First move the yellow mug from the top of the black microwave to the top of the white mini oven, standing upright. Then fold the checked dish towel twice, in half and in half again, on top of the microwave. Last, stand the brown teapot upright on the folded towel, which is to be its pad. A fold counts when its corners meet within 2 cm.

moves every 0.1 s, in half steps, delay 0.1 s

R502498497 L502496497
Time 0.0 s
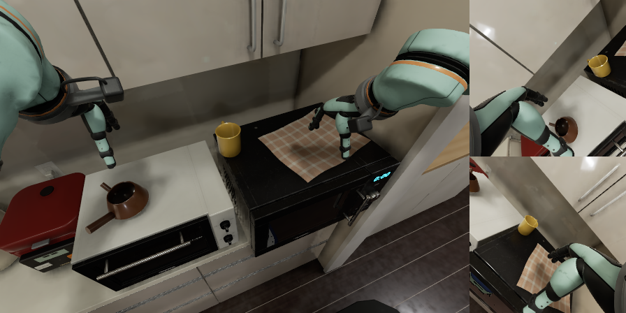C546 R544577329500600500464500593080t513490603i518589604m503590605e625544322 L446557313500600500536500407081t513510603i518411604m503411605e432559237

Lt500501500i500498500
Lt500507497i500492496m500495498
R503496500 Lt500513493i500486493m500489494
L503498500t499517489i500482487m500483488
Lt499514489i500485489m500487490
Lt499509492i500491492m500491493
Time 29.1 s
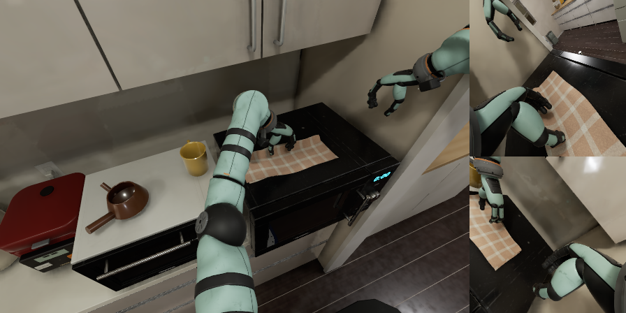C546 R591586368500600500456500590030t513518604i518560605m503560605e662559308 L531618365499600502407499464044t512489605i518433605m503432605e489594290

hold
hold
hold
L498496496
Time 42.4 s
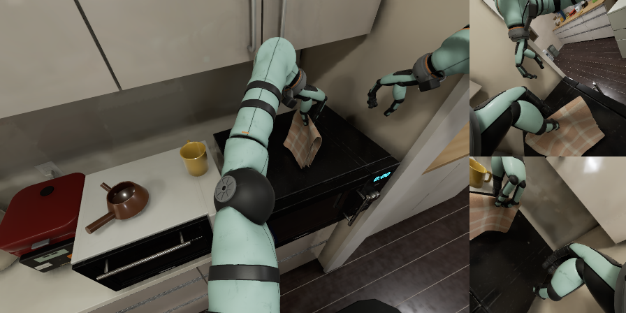C546 R591586368500600500456500590030t513518604i518560605m503560605e661559308 L545589362507600502405507471000t512470605i518458606m503457605e500570291

hold
hold
hold
hold
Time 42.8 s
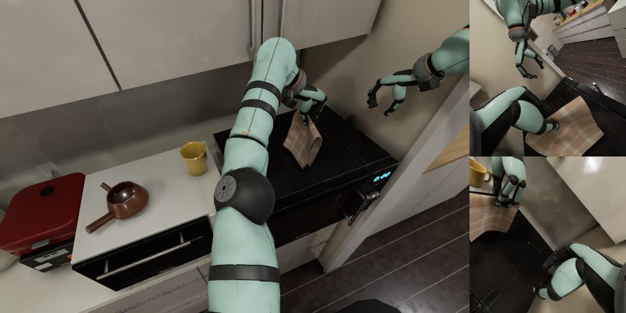C546 R591586368500600500456500590030t513518604i518560605m503560605e661559308 L545589362507600502405507471000t512470605i518458606m503457605e500570291

L474516488502500494500
L452534481504500488500
L439542478505500484500
L439544478503500482500
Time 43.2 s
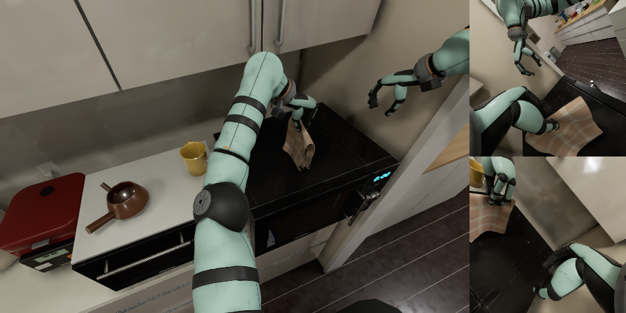C546 R591587368500600500456500590030t513518604i518560605m503560605e661559308 L539594360512599504405513471000t512470605i518458606m503457605e490579291

L443546479502500484500
L449546478502500487500
L453548479504500488500
L452550481502502487500
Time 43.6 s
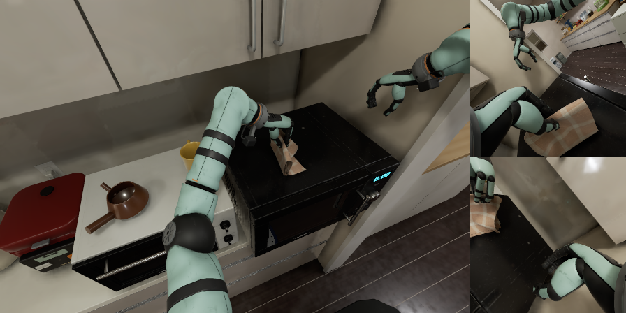C546 R590586368500600500456500590030t513518604i518560605m503560605e662559308 L527605357523597508407524471000t512470605i518458606m503457605e475595287

L451550482502502487500
L451550482504500488500
L452546484502500491500
L456538485
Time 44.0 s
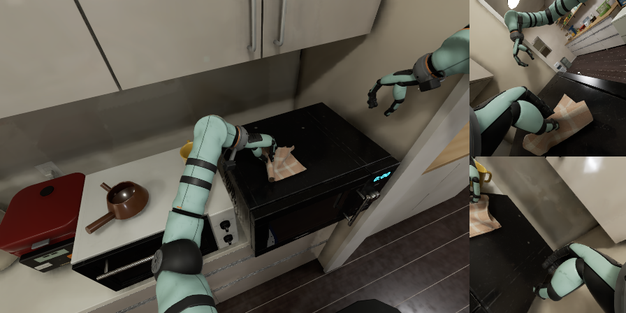C546 R591586368500600500456500590030t513518604i518560605m503560605e662559308 L517617354531594510410533472000t512470605i518458606m503457605e467608280

L459536484
L464532485
L477518490
hold
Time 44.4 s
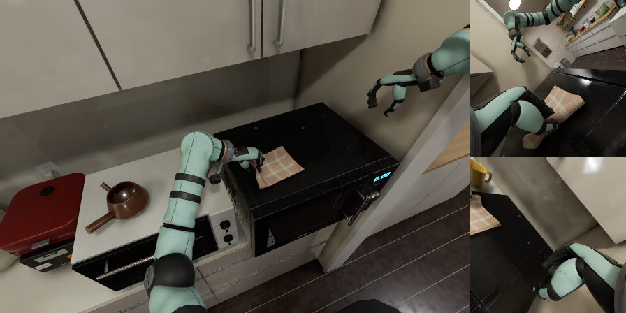C546 R591586368500600500456500590030t513518604i518560605m503560605e662559308 L509624351532594510410534473000t512470605i518458606m503457605e463614275

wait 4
L500496497
hold
hold
hold
Lt501494498i499500500m500497500
L498494496t501506500i500487501m500486501
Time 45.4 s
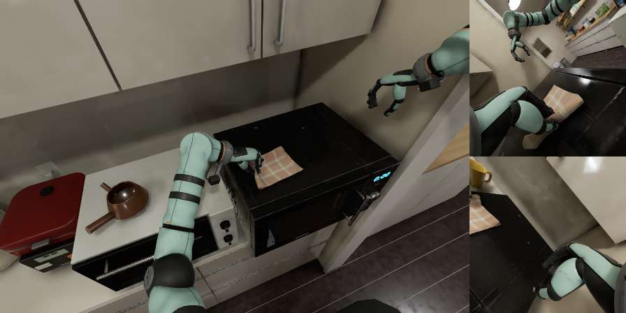C546 R591586368500600500456500590030t513518604i518560605m503560605e662559308 L508625351532594510410534473000t512470605i518458606m503457605e463614275

L494494495t501515499i500480501m500483500
L482492491t501517499i500480499m500485499
L467488487t500512499m500489499
L462468487t500505500
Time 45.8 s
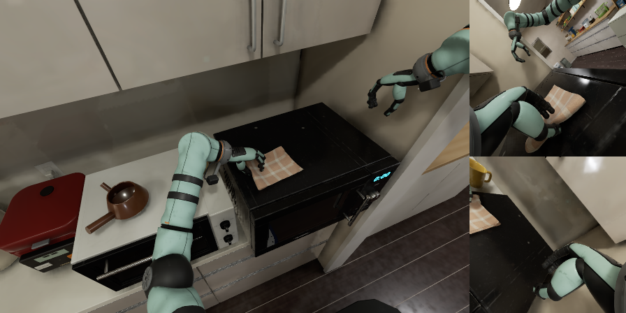C546 R591586368500600500456500590030t513518604i518560605m503560605e662559308 L507624351532594510410534473027t513481605i518441606m503442605e462614275

L462444487500496500500i500498500
L451430488499480502500
L435430486498462503500
L418438483498454503500
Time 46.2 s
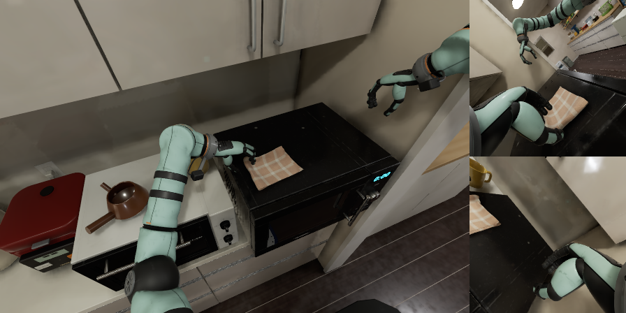C546 R591586368500600500456500590030t513518604i518560605m503560605e662559308 L498614349531594512412533467038t513486605i518435606m503436605e455609272

L403450482500456503500
L395470480500466503500
L387486477500478500500
L385494476498484499500
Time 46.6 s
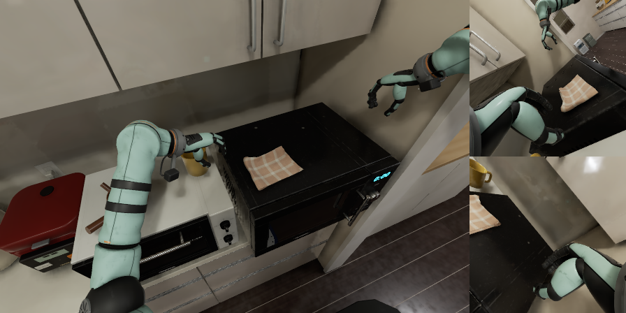C546 R591586368500600500456500590030t513518604i518560605m503560605e662559308 L477603346524595520426531441038t513486605i518435606m503435605e443604262

L385496476500484500500
L387498474499484502500
L387498474499484502500
L387496474502482501500
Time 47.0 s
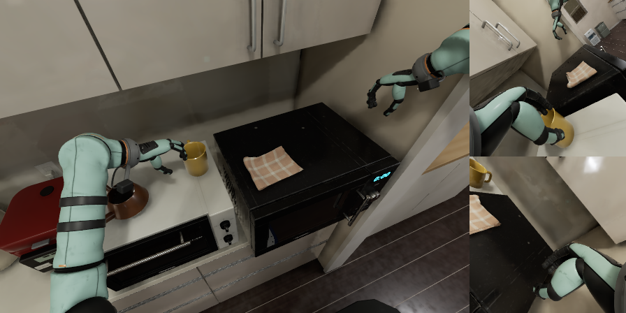C546 R590586368500600500456500590030t513518604i518560605m503560605e662559308 L452603341522595522434531432038t513486605i518435606m503435605e436602253

L387498474502482501500
L388500475499484502500
L396504479499484502500
L435526493
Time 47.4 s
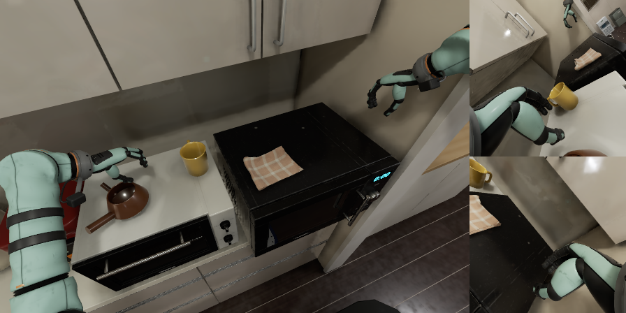C546 R590586368500600500456500590030t513518604i518560605m503560605e662559308 L426603335519595525443531424038t513486605i518435606m503435605e433597249

L476544505500496503500
L498532506
L503510502
hold
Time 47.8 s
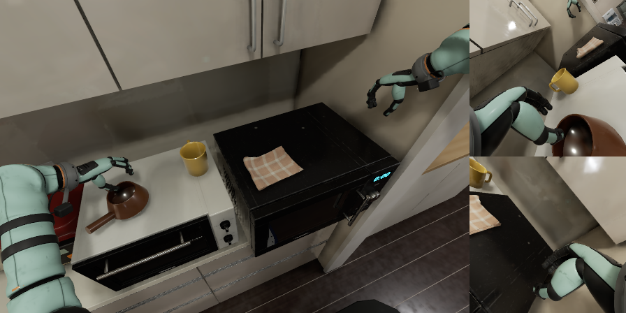C546 R590586368500600500456500590030t513518604i518560605m503560605e662559308 L417610335517595526447531421038t513486605i518435606m503435605e434598250

hold
hold
hold
hold
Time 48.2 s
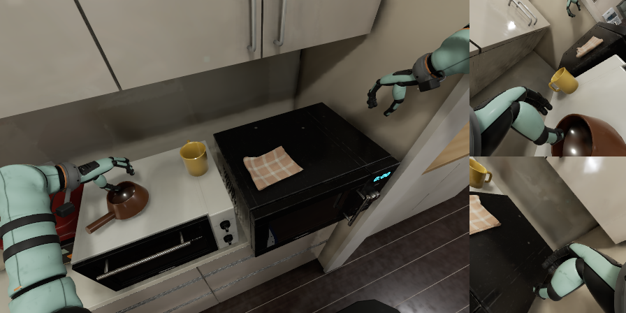C546 R590586368500600500456500590030t513518604i518560605m503560605e662559308 L417610335517595526447531421038t513486605i518435606m503435605e434598250

L504498498
hold
hold
hold
L504512501t500494500i500506500m500505501
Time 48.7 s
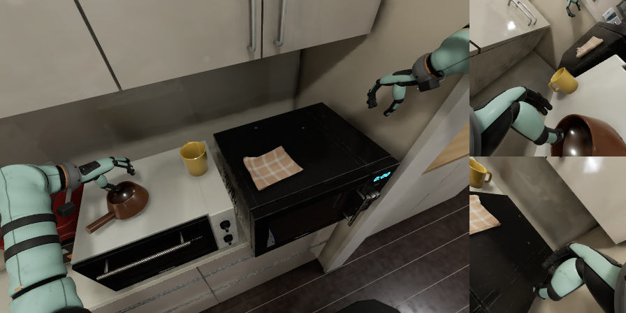C546 R590586368500600500456500590030t513518604i518560605m503560605e662559308 L418611336517595526447531421038t513486605i518435606m503435605e434598250

L508528506m500505501
L508532509t500494500i500506500m500505500
L508532509t500495500i500506500m500506500
L510534507t500495500i500506500m500506500
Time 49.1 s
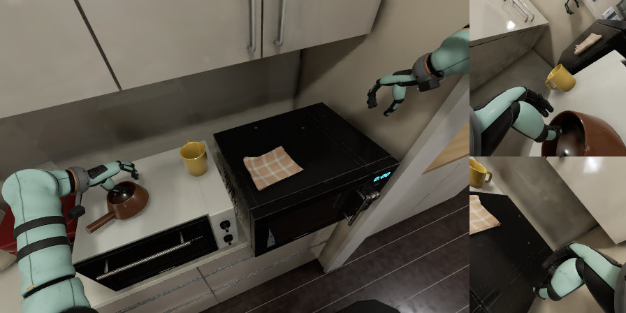C546 R590586368500600500456500590030t513518604i518560605m503560605e662559308 L419617337517595526447531421026t513480605i518441606m503441606e434601251

L508530506500498500500t500495500i500507500m500506500
L506516502t500495500i500507500m500506500
Lt500495500i500507500m500506500
Lt500495500i500507500m500506500
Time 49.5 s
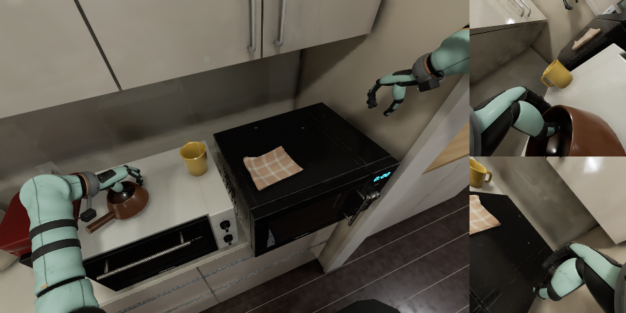C546 R590586368500600500456500590030t513518604i518560605m503560605e662559308 L420623339517595526447531421013t513474605i518449606m503448606e436604251

Lt500494499i500507499m500507499
Lt499494499i500503499m500502499
Lt499495500i500501499
Lt499500500i500502500m500501500
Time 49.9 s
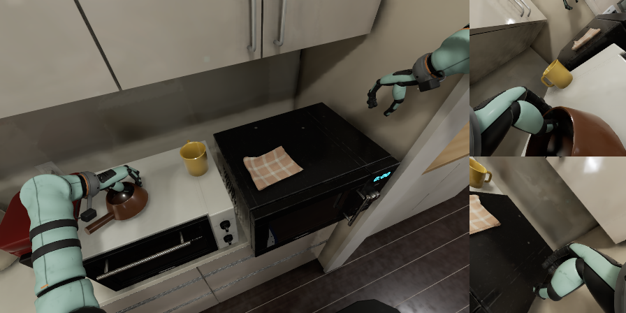C546 R590586368500600500456500590030t513518604i518560605m503560605e662559308 L420622339517595526447531421002t513468604i518455606m503453605e436604251

Lt502486494i499512495m501507497
Lt504473485i498522489m501512494
Lt506464476i497527483m501515492
Lm501513493
Li497526484
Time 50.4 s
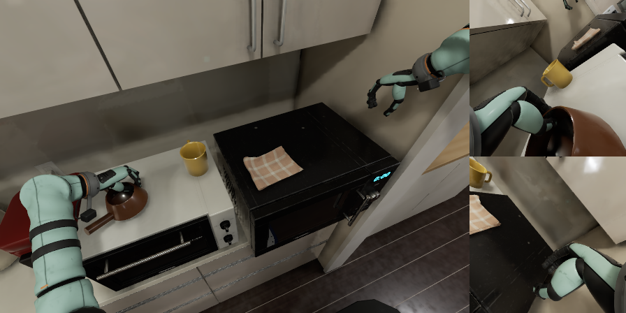C546 R590586368500600500456500590030t513518604i518560605m503560605e662559308 L420623339517595526447531421000t512466604i518457605m503455605e436604251

Lt507465477m501513493
L501490498
L502460497498500503500
L504426498495500504500
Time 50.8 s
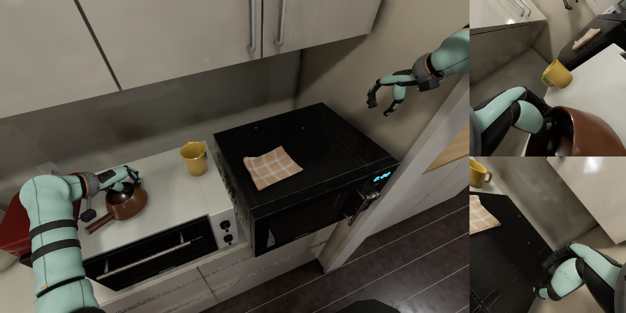C546 R590586368500600500456500590030t513518604i518560605m503560605e662559308 L420622339517595526447531421000t512466604i518457605m503456605e436604251

L504410498494500505500
L507406498494500505500
L519410502494500505500
L534420505494500505500
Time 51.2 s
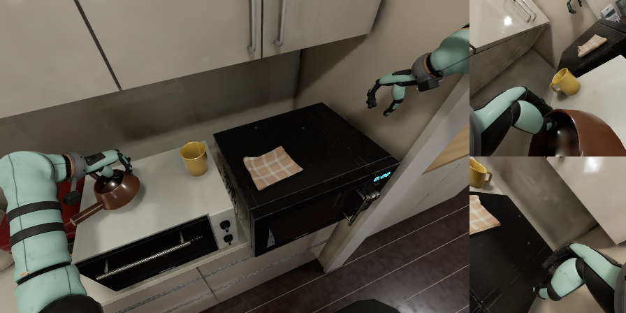C546 R590586368500600500456500590030t513518604i518560605m503560605e662559308 L420605339514597522446526420000t512467604i518458605m503455605e435594254

L564448511
L591476519497500500500
L603490523
L606494523t508464476
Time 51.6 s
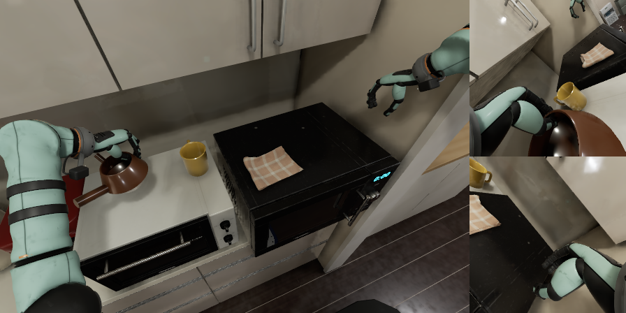C546 R590586368500600500456500590030t513518604i518560605m503560605e662559308 L433595342512598519446522419000t512467604i518458605m503455605e436590256

L609496522
L607498521
L606496523
L606496523
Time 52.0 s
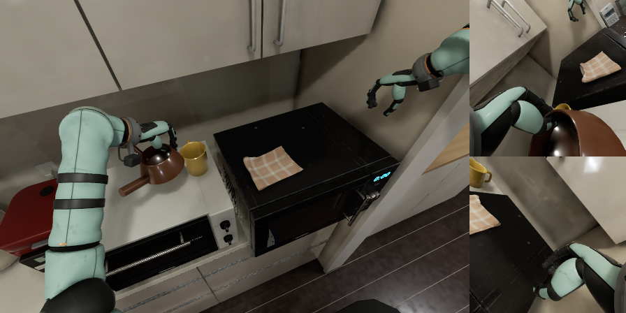C546 R590586368500600500456500590030t513518604i518560605m503560605e662559308 L456595348512598518446522419000t512467604i518458605m503455605e439594259

L606496523
L604496521
L604496521
L604496521
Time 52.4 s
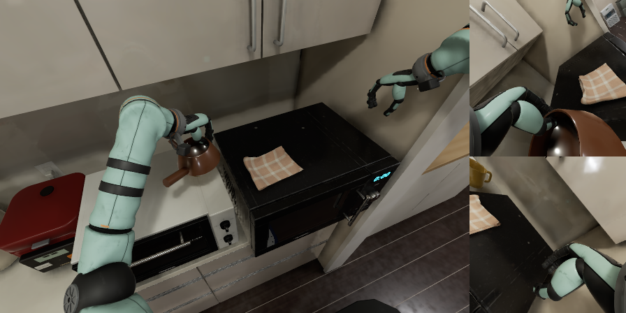C546 R590586368500600500456500590030t513518604i518560605m503560605e662559308 L479595354512598518446522419000t512467604i518458605m503455605e445594267

L604494521
L604496521
L604496521
L601496522
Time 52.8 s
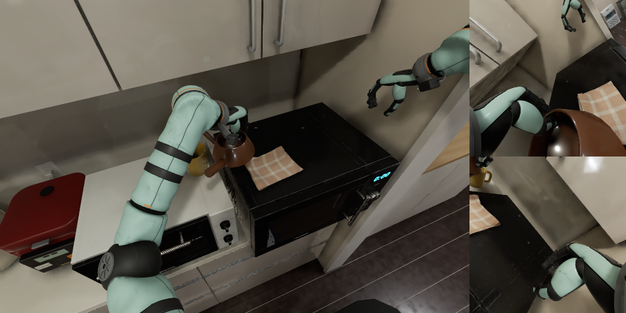C546 R590586368500600500456500590030t513518604i518560605m503560605e662559308 L502595359512598518446522419000t512467604i518458605m503455605e454592276

L600502521
L592514517
L564536511
L529558505
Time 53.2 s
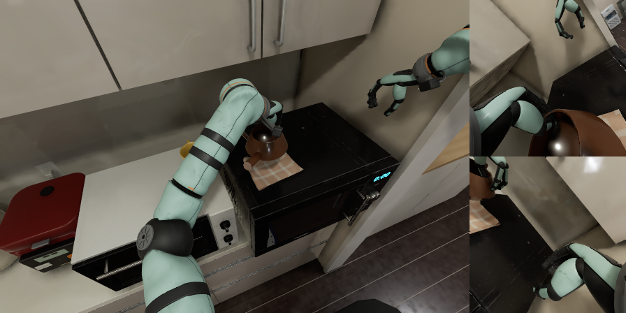C546 R591587368500600500456500590030t513518604i518560605m503560605e662559308 L524597365512598518446522419000t512467604i518458605m503455605e467590284

L506562499
L498556496
L496542495
L499526494
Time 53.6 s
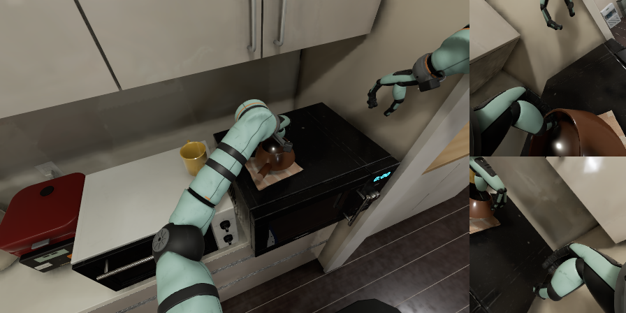C546 R590586368500600500456500590030t513518604i518560605m503560605e661559308 L528610366512597519446522419000t512467604i518458605m503455605e469599284

L501510496
hold
hold
Lt509464476m501514492
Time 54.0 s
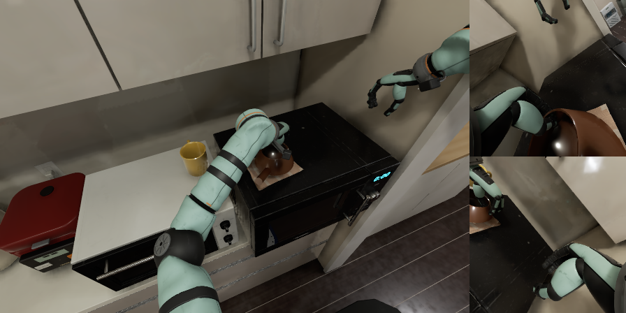C546 R591586368500600500456500590030t513518604i518560605m503560605e662559308 L528614366512597519446522419000t512467604i518458605m503456605e469601283

hold
hold
L496496495
L495496494
